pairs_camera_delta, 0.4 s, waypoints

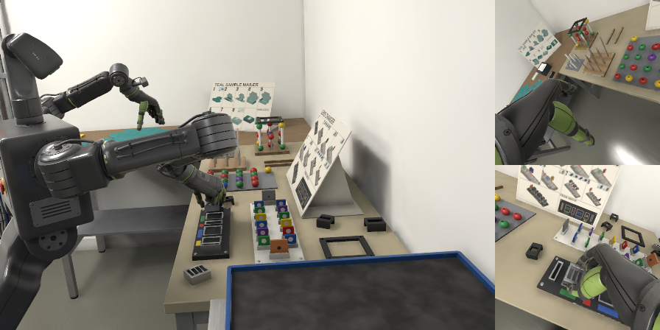R -109 117 1339, 4 78 62, 100 -6 1, 24, tips 15 20 125, 16 73 125, 7 45 63, -10 42 56, -22 42 51. L -366 -154 1662, 6 96 28, -56 27 -79, 96, tips 15 12 123, 21 -106 124, 4 -106 125, -13 -107 122, -28 -104 102. Base. Camera 558, -6 -95 -29

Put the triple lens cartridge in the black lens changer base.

R: position x=+1 y=+6 z=+2 rotation rx=+0.2 ry=+0.2 rz=+0.0 grip=-15 thumb thumb_x=+1 thumb_y=+22 thumb_z=-5 index index_x=+2 index_y=-21 index_z=-5 middle middle_x=+0 middle_y=+0 middle_z=+0 ring ring_x=+0 ring_y=+0 ring_z=+0 little little_x=+1 little_y=-1 little_z=+1 | L: position x=-20 y=-7 z=+34 rotation rx=+0.1 ry=-2.2 rz=-0.7 | base forward=+0 left=+0 turn_left=+0.0
